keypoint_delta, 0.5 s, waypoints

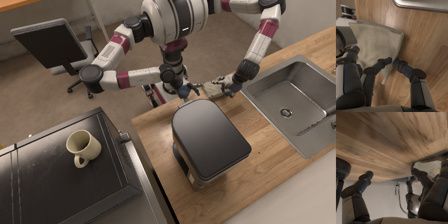R 110 748 504, 62 76 -17, 25 1 97, 89, tips 0 -54 145, 23 102 129, 0 53 146, -23 100 131. L 276 769 577, -14 96 24, 51 28 -82, 0, tips 0 11 145, 23 -78 145, 0 -6 147, -23 -83 143. Camera 1723, -4 86 51, 100 5 0

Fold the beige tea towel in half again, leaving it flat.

R500500500499500495501500504t500500500i500499501m500500500r500504496 L520513455510502490511504491t500484492i500500500m500526485r500495496
